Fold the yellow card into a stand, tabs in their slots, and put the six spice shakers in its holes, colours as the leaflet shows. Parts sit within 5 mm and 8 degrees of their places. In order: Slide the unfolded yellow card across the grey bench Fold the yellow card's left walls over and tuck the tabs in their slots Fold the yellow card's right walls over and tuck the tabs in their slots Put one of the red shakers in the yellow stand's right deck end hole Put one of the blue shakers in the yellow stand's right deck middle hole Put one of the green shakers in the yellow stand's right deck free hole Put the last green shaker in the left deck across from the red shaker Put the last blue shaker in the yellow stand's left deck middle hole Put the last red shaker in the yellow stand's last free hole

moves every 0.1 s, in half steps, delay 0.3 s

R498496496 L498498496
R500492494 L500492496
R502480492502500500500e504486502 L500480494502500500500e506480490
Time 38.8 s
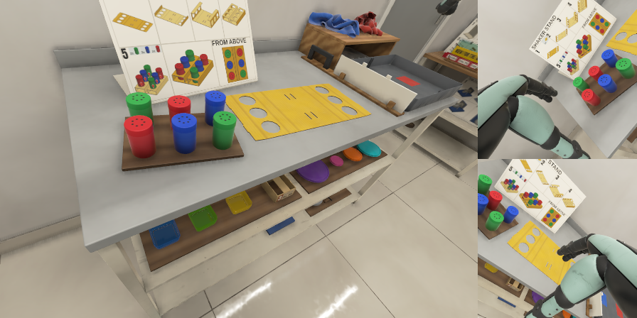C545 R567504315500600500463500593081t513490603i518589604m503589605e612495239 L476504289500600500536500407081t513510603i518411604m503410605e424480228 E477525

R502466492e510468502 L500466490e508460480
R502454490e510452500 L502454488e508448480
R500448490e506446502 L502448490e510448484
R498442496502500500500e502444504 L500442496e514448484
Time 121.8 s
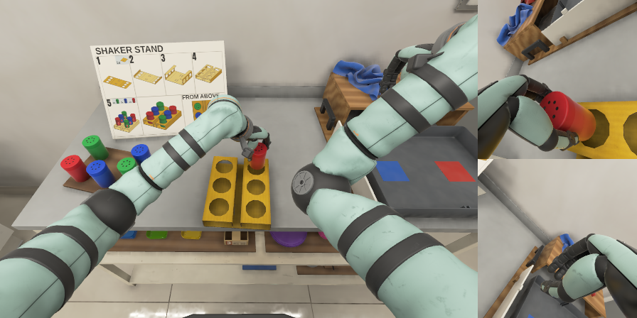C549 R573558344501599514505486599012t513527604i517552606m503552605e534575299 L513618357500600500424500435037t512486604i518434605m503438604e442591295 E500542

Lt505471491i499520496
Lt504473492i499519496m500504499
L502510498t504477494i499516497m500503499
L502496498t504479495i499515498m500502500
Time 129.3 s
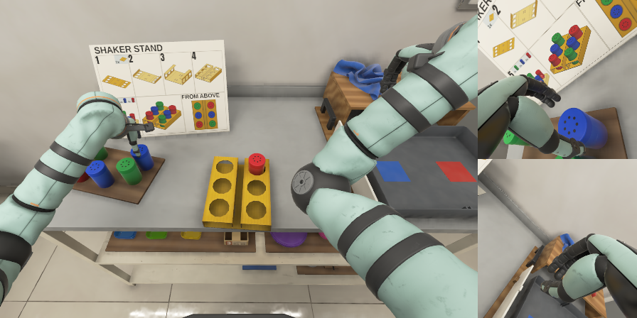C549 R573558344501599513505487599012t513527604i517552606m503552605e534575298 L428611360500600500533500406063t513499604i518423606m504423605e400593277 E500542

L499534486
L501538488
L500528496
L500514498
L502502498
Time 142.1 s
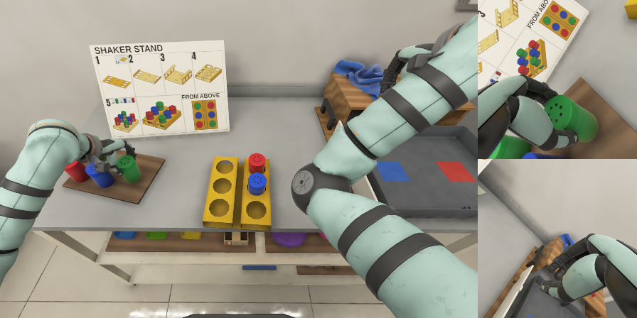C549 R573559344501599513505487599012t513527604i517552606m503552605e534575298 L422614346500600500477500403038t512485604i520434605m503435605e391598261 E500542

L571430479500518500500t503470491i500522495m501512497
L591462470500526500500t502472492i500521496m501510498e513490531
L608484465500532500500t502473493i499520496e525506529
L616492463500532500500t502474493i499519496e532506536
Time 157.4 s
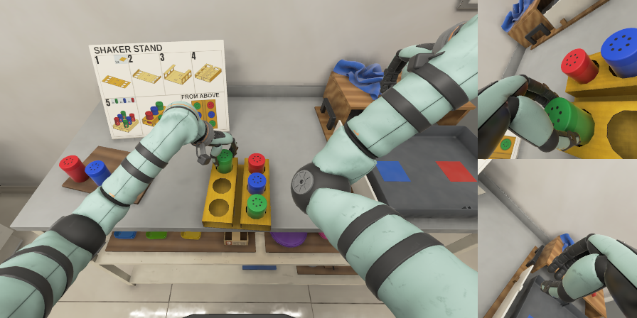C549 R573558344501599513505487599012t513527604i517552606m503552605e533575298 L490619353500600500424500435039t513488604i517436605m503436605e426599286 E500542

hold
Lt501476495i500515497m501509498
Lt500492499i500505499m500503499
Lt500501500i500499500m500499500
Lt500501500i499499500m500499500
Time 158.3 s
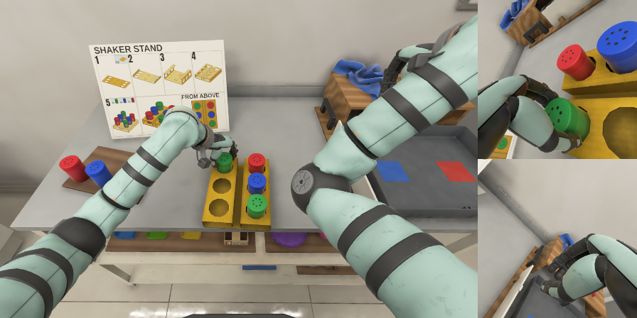C549 R573559344501599513505487599012t513527604i517552606m503552605e533575298 L490621353500600500424500435044t513491605i517434605m503434605e426600286 E500542

Lm501490500
Lt500504500m501494500
hold
hold
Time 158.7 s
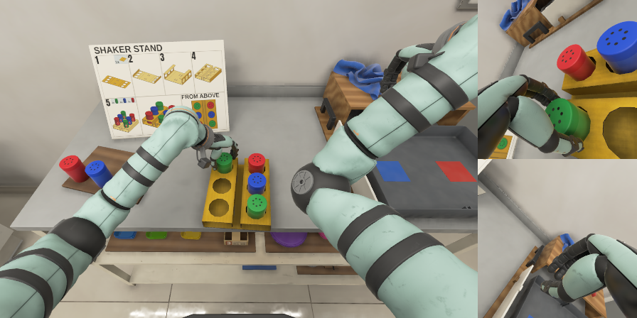C549 R573558344501599513505487599012t513527604i517552606m503552605e533575298 L490621353500600500424500435060t513498605i517425606m503425605e426600286 E500542

L500494498
L500480500
L500464500
L498446496
L490436494500498500500
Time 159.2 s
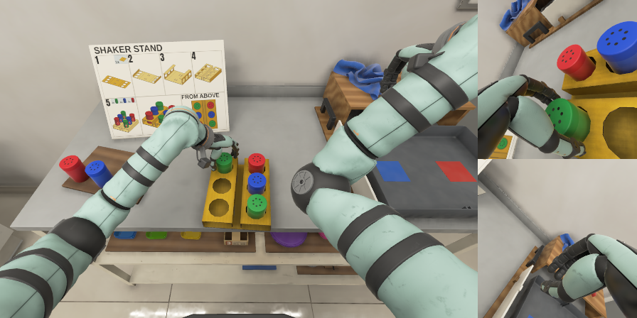C549 R573559344501599513505487599012t513527604i517552606m503552605e533575298 L490620353500600500424500435063t513499605i517423605m504423605e426599286 E500542

L454444490500488500500
L415458486500476500500
L391476481500468500500e434502465
L381490479498466500500e434508455
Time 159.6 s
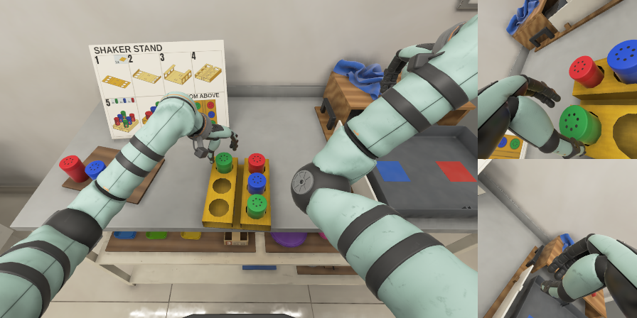C549 R573559344501599513505487599012t513527604i517552606m503552605e533575298 L488609352500600500426500433063t513499605i517423605m504423605e422594289 E500542

L377498480498466500500e432506451
L377498482500466500500e434502449
L379496480500466502500e440496447
L383494479498464502500e444492449
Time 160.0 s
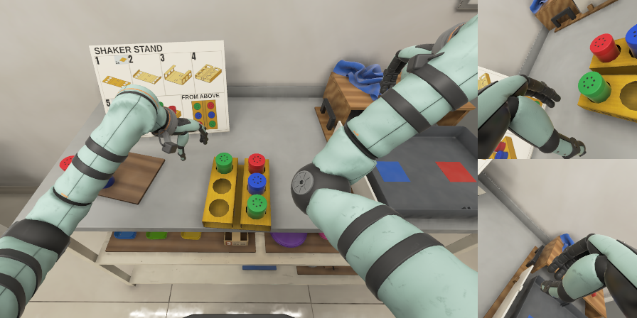C549 R573559344501599513505487599012t513527604i517552606m503552605e534575298 L464605350501600500443501418063t513499605i517423605m504423605e406596280 E500542

L385494479498464502500e450492450
L385498479500466502500e456494450
L389504483500468500500e464494452
L392510487498468500500e474496457
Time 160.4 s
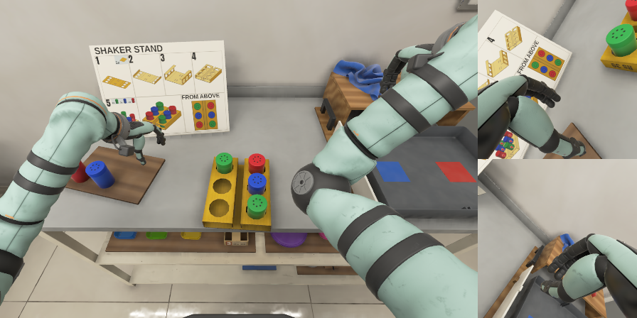C549 R573559344501599513505487599012t513527604i517552606m503552605e534575298 L437604347501600500467500406063t513499605i517423605m504423605e393595269 E500542

L408516490500476502500e482500465
L428518491500488502500e489504471
L452516490500494502500
L472510493
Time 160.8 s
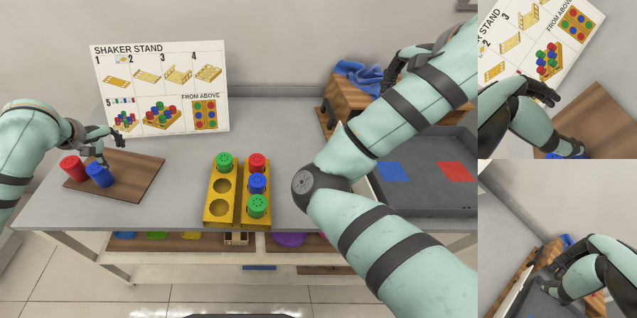C549 R573559344501599513505487599012t513527604i517552606m503552605e534575298 L413606345501600500490500401063t513499605i517423605m504423605e386594259 E500542

L488504495
L498500496
hold
L502496498
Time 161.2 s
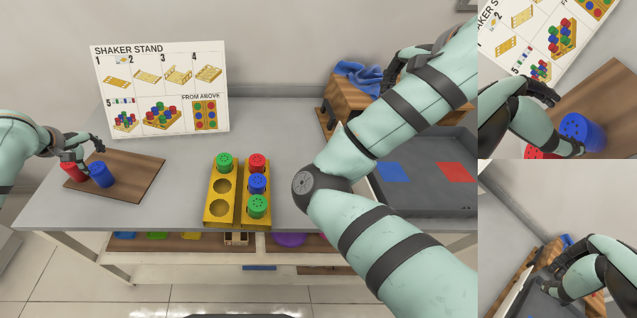C549 R573559344501599513505487599012t513527604i517552606m503552605e534575298 L403610344501600500494500400063t513499605i517423605m504423605e385595255 E500542

hold
hold
L504496498
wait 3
L500506494
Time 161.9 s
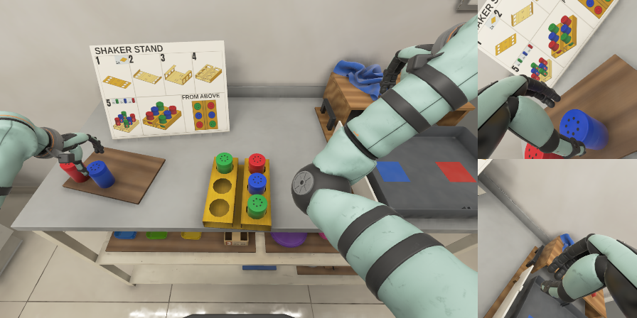C549 R573559344501599513505487599012t513527604i517552606m503552605e534575298 L403610344500600500494500400063t513499605i517423605m504423605e385595255 E500542

L498518490
L498526494
L500530498
L500526498
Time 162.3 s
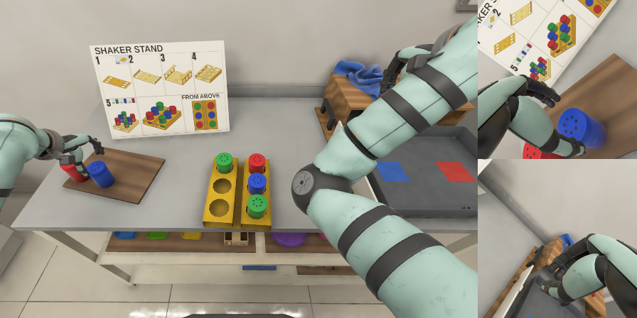C549 R573559344501599513505487599012t513527604i517552606m503552605e534575298 L403612343500600500494500400063t513499605i517423605m504423605e385596254 E500542

L500518498
hold
L502500496
hold
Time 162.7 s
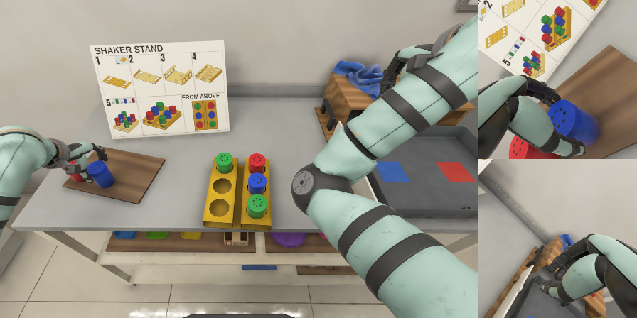C549 R573559344501599513505487599012t513527604i517552606m503552605e534575298 L403619343500600500494500400063t513499605i517423605m504423605e387599252 E500542

L502496498
Lt500498500i500502500m500503500
Lt500492500i500508500m500508500
Lt500488500i500511500m500512500
Lt499489500i500511500m500512500
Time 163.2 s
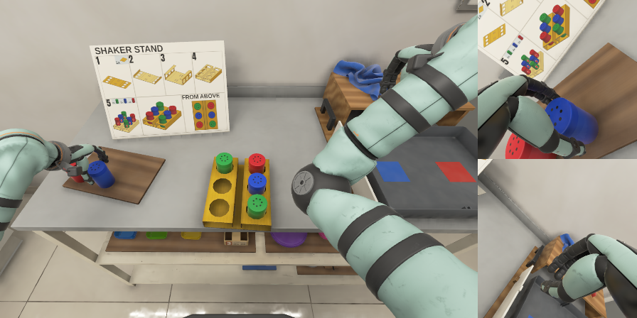C549 R573559344501599513505487599012t513527604i517552606m503552605e534575298 L403619343500600500494500400063t513499605i517423605m504424605e387599252 E500542

Lt499490500i500510500m500505500
Lt500501500i500501500m500500499
Lt501484497i500509498m500505498
Lt503468491i500520495m500511497
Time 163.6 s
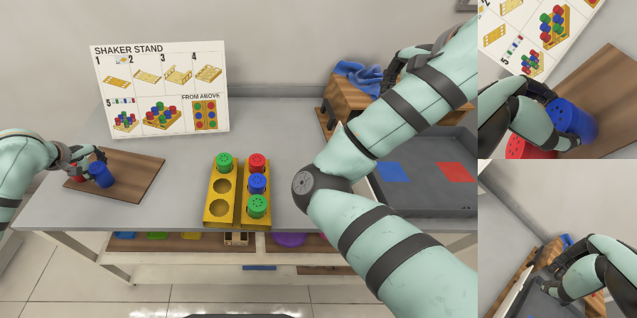C549 R573559344501599513505487599012t513527604i517552606m503552605e534575298 L403619343500600500494500400043t513489605i517434606m504435606e387599252 E500542

L502494498t505457483i499528491m500515495
L502480500t504459484
L502464500t504458483i499530490m501518495
L504442500
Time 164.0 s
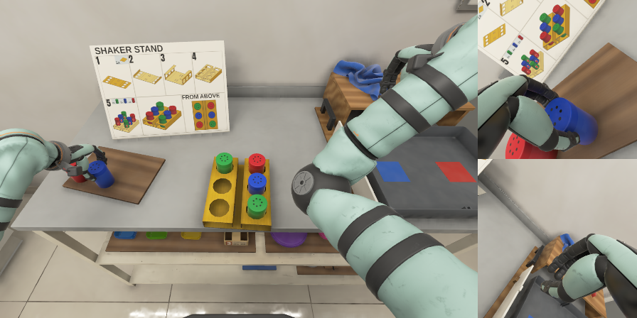C549 R573559344501599513505487599012t513527604i517552606m503552605e534575298 L403619343500600500494500400039t513486604i518435605m503435605e387599252 E500542

L510420500500502500500t503460484i501529491m501517496e485466527
L536410498500512500500t503464487i500526493m501515496e486462535
L566416493500522500500t502468490i499523494m501514497e490462540
L595448490500530500500t502472492i498520495m501512497e504480538
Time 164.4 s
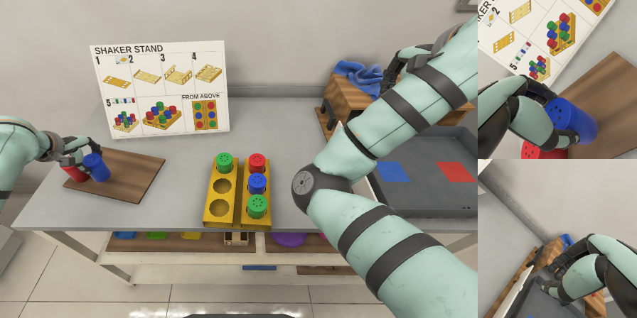C549 R573559344501599513505487599012t513527604i517552606m503552605e534575298 L403607344500600500493500400039t513486605i518435605m503435605e384593255 E500542

L613480489498538500500t501475493i500518496m501511497e520500537
L621494489498542498500t501477494i500517496m501510497e528508541
L623496490500542498500t501477495i499516497e534510546
L625500490500542498500t501474493i499518496m501511497e542514548
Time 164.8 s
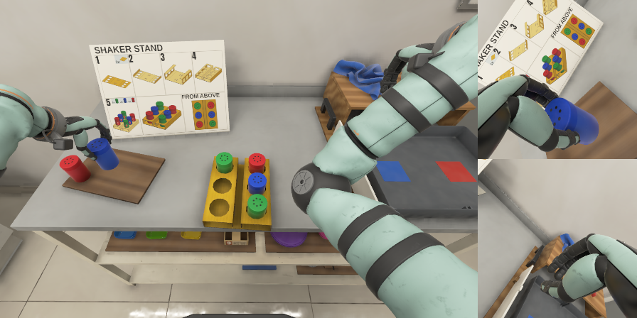C549 R573559344501599513505487599012t513527604i517552606m503552605e534575298 L422596341499600500472500404039t513487604i518435605m503435606e385589263 E500542

L625502492500542498500t502469491i499520495m501512497e550514552
L626502494500540498500t502467490i499522494e558512555
L628502496500538498500t503464488i499524493m500514496e565512557
L630504496500532500500e572512555
